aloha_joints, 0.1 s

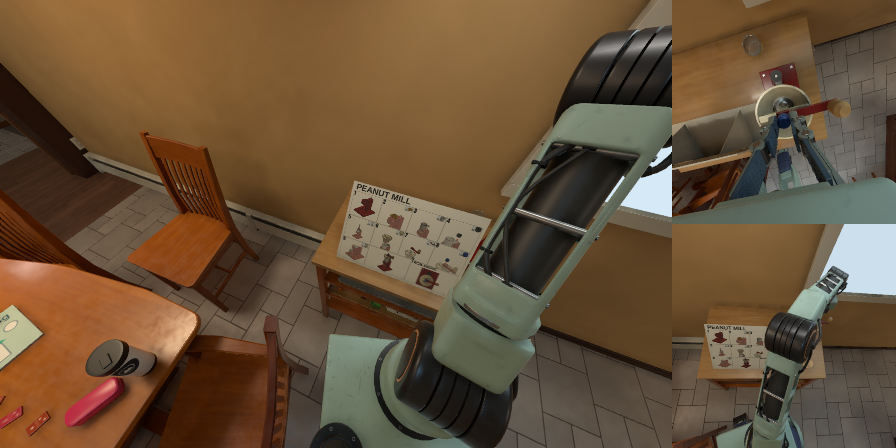R joints 25 37 -27 80 17 66 -36, 450 -382 288, 0 -1 -100, -31 -95 1, 21. Torso joints 414. Base. Head 5 52. Camera -5 141 764, 61 5 -79, 9 -100 0
[0.431, 0.652, -0.472, 1.397, 0.302, 1.158, -0.622, 0.15, 0.414, 0.000, 0.000, 0.000, 0.088, 0.907]

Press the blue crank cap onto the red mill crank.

[0.432, 0.653, -0.472, 1.394, 0.303, 1.162, -0.623, 0.26, 0.414, 0.000, 0.000, 0.000, 0.089, 0.907]
